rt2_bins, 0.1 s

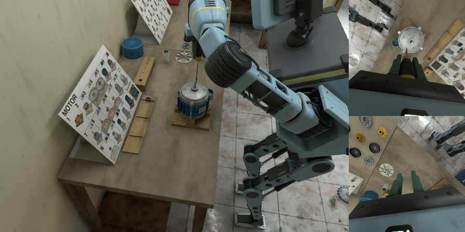R 396 -352 232, 0 0 -100, -77 64 0, 24. L 434 -9 311, -3 6 -100, 94 34 -1, 29. Base. Camera 374 877 927, 12 -66 -74, -98 -18 1

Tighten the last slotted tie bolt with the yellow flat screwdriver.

0 128 128 128 128 128 128 200 128 128 128 128 128 128 255 128 128 128
